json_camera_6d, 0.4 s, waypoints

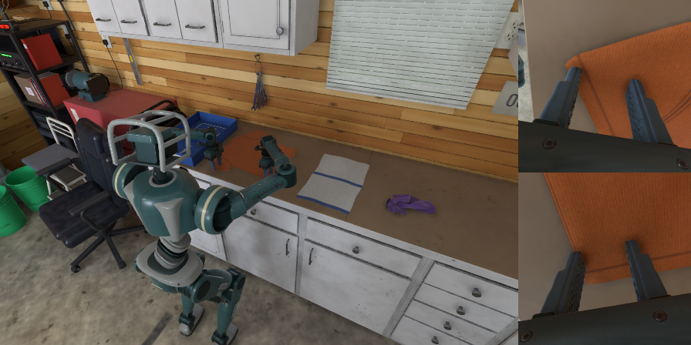R 52 9 1527, 4 78 63, 55 -54 63, 40. L -244 -39 1607, 6 78 62, 54 -55 63, 44. Base. Camera 984, -5 -78 -63
{"right": {"position": [0.052, 0.009, 1.527], "rotation": [-0.832, -0.320, 0.453, 0.553, -0.542, 0.633], "gripper": 0.040}, "left": {"position": [-0.244, -0.039, 1.607], "rotation": [-0.839, -0.297, 0.457, 0.541, -0.553, 0.634], "gripper": 0.044}, "base": [0.000, 0.000, 0.000]}

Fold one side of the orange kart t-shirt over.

{"right": {"position": [0.052, 0.010, 1.528], "rotation": [-0.832, -0.322, 0.451, 0.553, -0.545, 0.630], "gripper": 0.040}, "left": {"position": [-0.244, -0.038, 1.609], "rotation": [-0.839, -0.296, 0.457, 0.541, -0.554, 0.633], "gripper": 0.044}, "base": [0.000, 0.000, 0.000]}
